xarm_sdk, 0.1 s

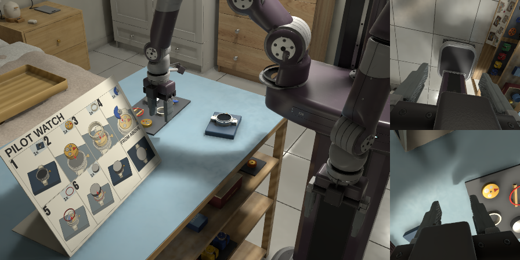R 141 -557 91, 1 1 -100, -6 -100 -1, 54. L 342 69 140, 0 0 -100, 0 -100 0, 94. Base. Camera 1075 197 827, -69 -46 -56, -55 83 0
right.set_servo_cartesian([140.7, -557.3, 90.6, -179.4, -0.3, -3.3])
right.set_gripper_position(488)
left.set_servo_cartesian([342.4, 69.4, 140.5, -180.0, 0.1, 0.0])
left.set_gripper_position(850)
base.move(0.0, 0.0, 0.0)

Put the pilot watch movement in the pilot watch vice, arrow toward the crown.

right.set_servo_cartesian([122.2, -607.1, 76.4, -180.0, -0.1, -0.8])
left.set_servo_cartesian([342.4, 69.2, 140.4, -180.0, 0.1, 0.0])
